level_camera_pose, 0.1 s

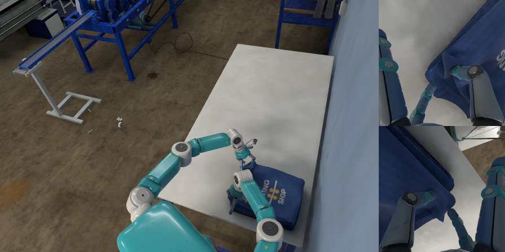R 93 1326 699, -14 99 9, -91 -16 38, 32, tips 0 -23 123, 92 0 112, 0 23 123, -96 0 108. L 182 1321 905, 35 93 -10, 85 -36 -38, 33, tips 0 23 123, 97 0 108, 0 -23 123, -96 0 108. Base. Camera 1425, -8 74 67, 99 11 0
R523831425486599509409484538032t500500500i500500500m500500500r500500500 L545830476535593490585464462033t500500500i500500500m500500500r500500500 B500500500

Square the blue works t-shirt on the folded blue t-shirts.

R523831425486599509409484538033i504500496 L543830477534593490585464462033t500501500i499500500
